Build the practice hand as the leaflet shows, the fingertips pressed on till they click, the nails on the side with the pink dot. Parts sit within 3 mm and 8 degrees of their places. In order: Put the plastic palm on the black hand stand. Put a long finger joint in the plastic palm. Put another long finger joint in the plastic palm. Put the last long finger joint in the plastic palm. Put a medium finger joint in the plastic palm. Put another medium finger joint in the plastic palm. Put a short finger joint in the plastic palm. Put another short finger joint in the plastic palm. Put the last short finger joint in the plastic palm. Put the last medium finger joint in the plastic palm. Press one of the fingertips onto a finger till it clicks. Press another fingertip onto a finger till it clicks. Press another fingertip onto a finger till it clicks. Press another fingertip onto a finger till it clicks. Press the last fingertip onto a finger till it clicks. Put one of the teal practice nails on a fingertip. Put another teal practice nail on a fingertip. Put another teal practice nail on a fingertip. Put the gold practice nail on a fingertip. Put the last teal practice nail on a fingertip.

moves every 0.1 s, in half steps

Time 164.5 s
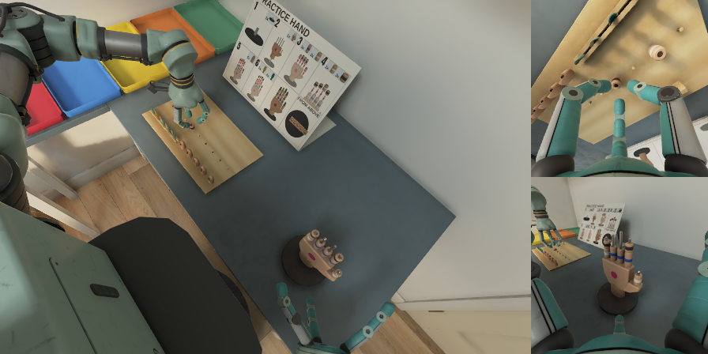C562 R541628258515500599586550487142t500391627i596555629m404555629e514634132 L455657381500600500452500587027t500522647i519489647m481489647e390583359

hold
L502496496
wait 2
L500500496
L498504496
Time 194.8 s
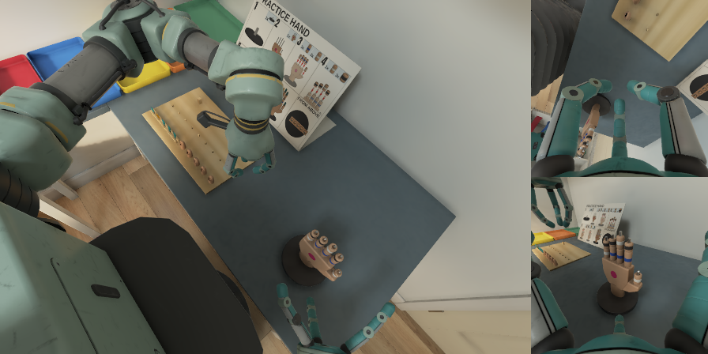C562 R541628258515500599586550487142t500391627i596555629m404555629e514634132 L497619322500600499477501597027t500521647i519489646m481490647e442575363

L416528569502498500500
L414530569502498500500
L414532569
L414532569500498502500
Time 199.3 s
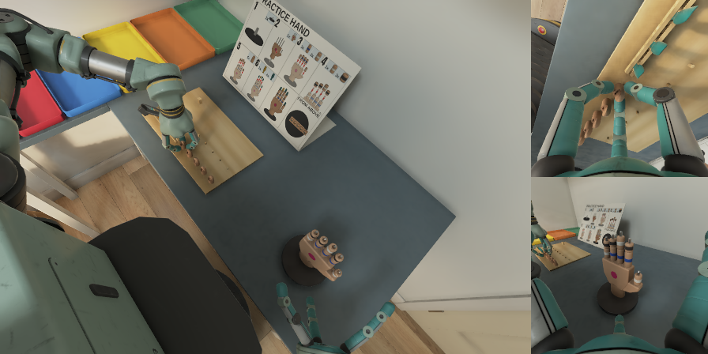C562 R541628258515500599586550487142t500391627i596555629m404555629e514634132 L451662361500600500473500596017t500516647i515491646m486492647e384583356

Lt500495500i496502500m505503499
Lt500495500i496502500m505502500
Lt500497498i497502498m504502498
Lt500492496i490507494m511506494
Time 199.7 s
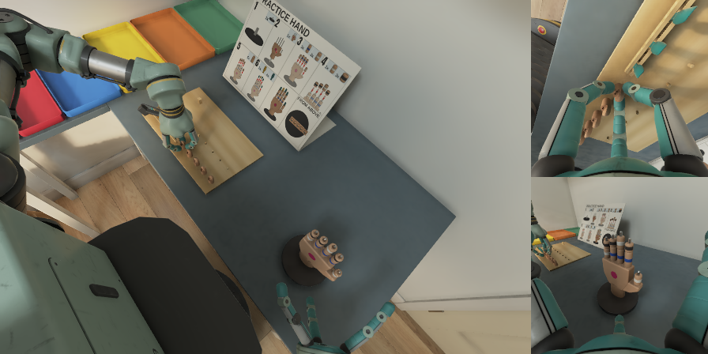C562 R541628258515500599586550487142t500391627i596555629m404555629e514634132 L451662361500600500473500596013t500514647i514491647m488493647e384583356

Lt500487492i483511489m517510488
Lt500485492i481511488m518511488
Lm517510489
hold
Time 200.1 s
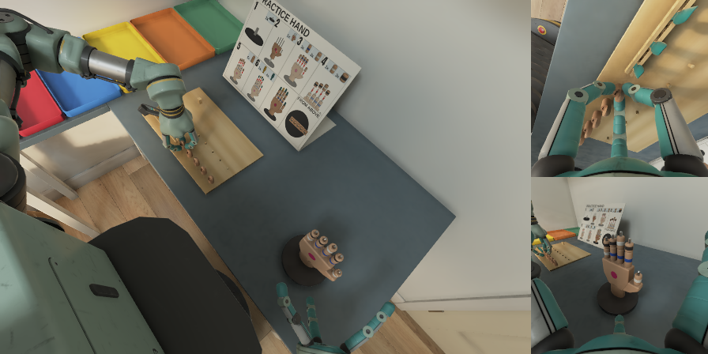C562 R541628258515500599586550487142t500391627i596555629m404555629e514634132 L451662361500600500473500596011t500513646i513492646m490494646e384583356

L498494498
L498490498
L500482500
L500474500
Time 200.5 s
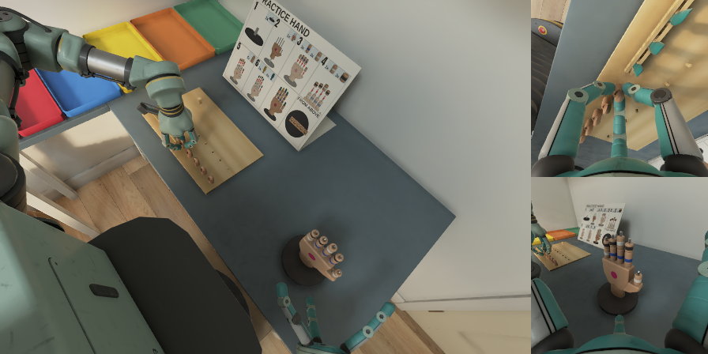C562 R541628258515500599586550487142t500391627i596555629m404555629e514634132 L451660361500600500473500596011t500513646i513492646m490494646e383583356

L500462498
L500452496
L502442494
L502434494
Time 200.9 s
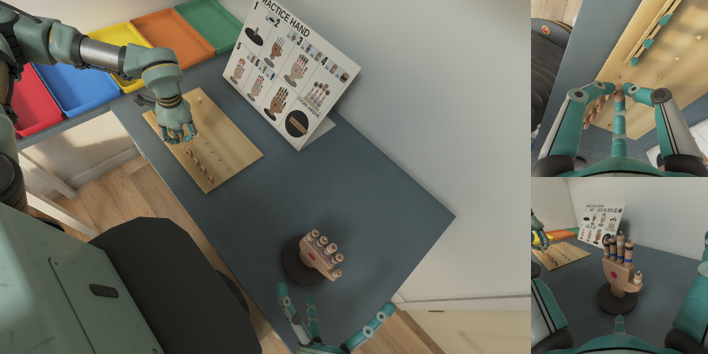C562 R541628258515500599586550487142t500391627i596555629m404555629e514634132 L451651360500600501473500596011t500513646i513492646m490494646e382580356

L507426488e504474504
L517418479i483512489
L532416468
L549422457
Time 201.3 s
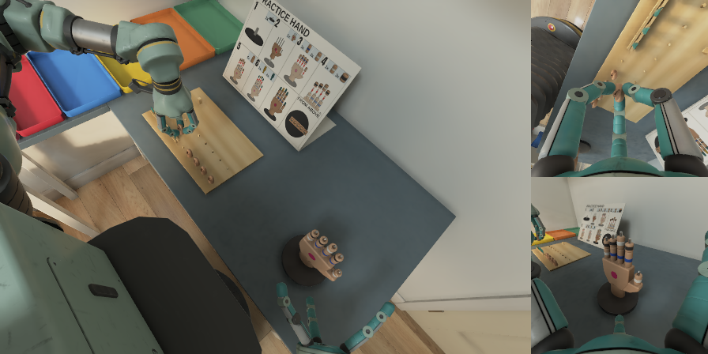C562 R541628258515500599586550487142t500391627i596555629m404555629e514634132 L455637356500600501473499596011t500513646i513492646m490494646e384576357

L563434446498498502500
L576446434
L582456429498496500500
L585460427
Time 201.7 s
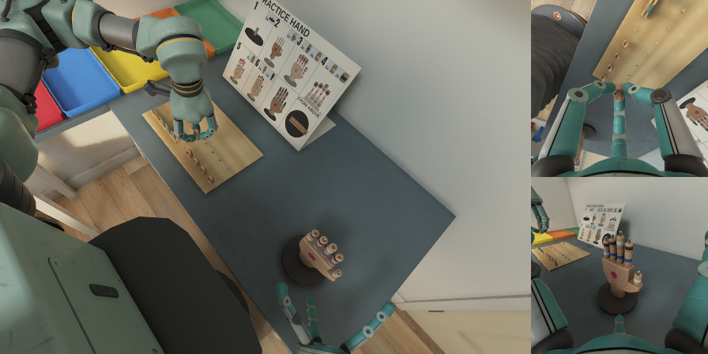C562 R541628258515500599586550487142t500391627i596555629m404555629e514634132 L470627345500600500471500596011t500513646i513492646m490494646e400576363

L587462427500496500500
L591464427
L591464427500498500500
L587462425500498500500
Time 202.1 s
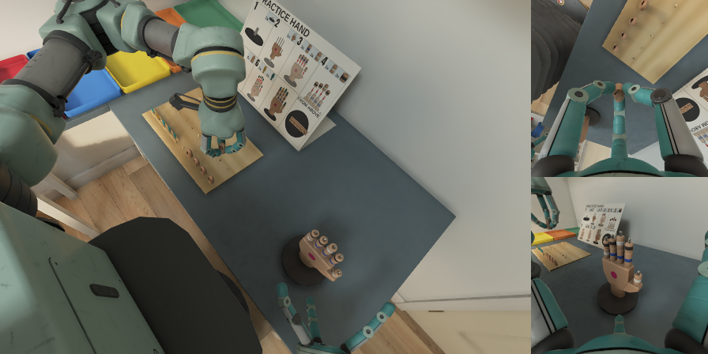C562 R541628258515500599586550487142t500391627i596555629m404555629e514634132 L487620331499600500470500595011t500513646i513492646m490494646e424575365

L583460425
L582458429500496498500
L584458431
L586460429498496498500
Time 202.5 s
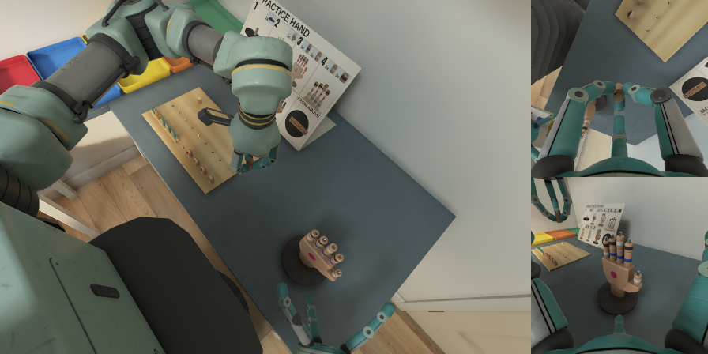C562 R541628258515500599586550487142t500391627i596555629m404555629e514634132 L503613318500600500468500595011t500513646i513492646m490494646e448572362

L587466425
L585470419498498500500
L583474419500498500500
L583480419
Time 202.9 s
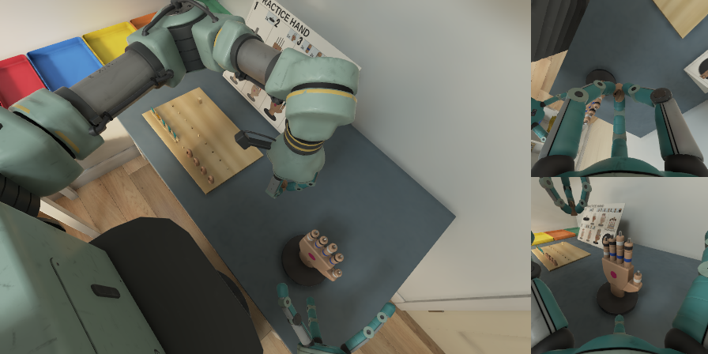C562 R541628258515500599586550487142t500391627i596555629m404555629e514634132 L520608303499600500466500594011t500513646i513493646m490494646e470568352

L579488423500498498500
L572494428500498498500
L564498434500496498500
L558500439
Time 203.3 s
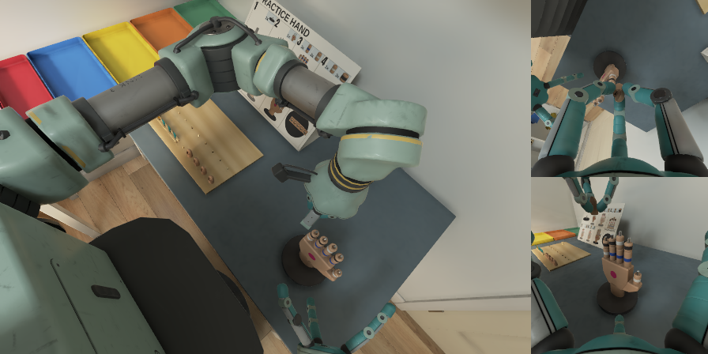C562 R541628258515500599586550487142t500391627i596555629m404555629e514634132 L534607290499600500465500594011t500513646i513493646m490494646e486566340

L551500447
L543500455
L534500460498498498500
L526500462m515510490
